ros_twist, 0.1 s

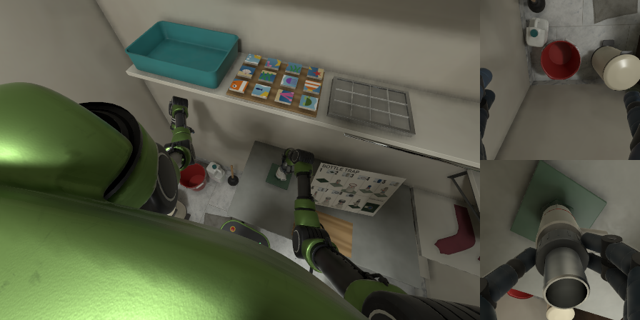R 565 -30 165, -3 -1 -100, -79 -62 3, 42, tips 0 -29 144, 12 28 146, -12 30 146. L 442 593 199, 0 0 -100, -100 0 0, 126, tips 0 75 145, 12 -74 147, -12 -74 147. Base. Camera 91 31 1029, 41 20 -89, 45 -89 0

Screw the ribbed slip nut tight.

right_twist: {linear: {x: 0.000, y: 0.000, z: 0.000}, angular: {x: 0.00, y: 0.00, z: 0.00}}
right_gripper: {position: 0.027}
right_thumb: {thumb_x: 0.000, thumb_y: 0.000, thumb_z: 0.000}
right_index: {index_x: 0.000, index_y: 0.000, index_z: 0.000}
right_middle: {middle_x: 0.000, middle_y: 0.000, middle_z: 0.000}
left_twist: {linear: {x: 0.000, y: 0.000, z: 0.000}, angular: {x: 0.00, y: 0.00, z: 0.00}}
left_gripper: {position: 0.126}
left_thumb: {thumb_x: 0.000, thumb_y: 0.000, thumb_z: 0.000}
left_index: {index_x: 0.000, index_y: 0.000, index_z: 0.000}
left_middle: {middle_x: 0.000, middle_y: 0.000, middle_z: 0.000}
cmd_vel: {linear: {x: 0.000, y: 0.000}, angular: {z: 0.00}}
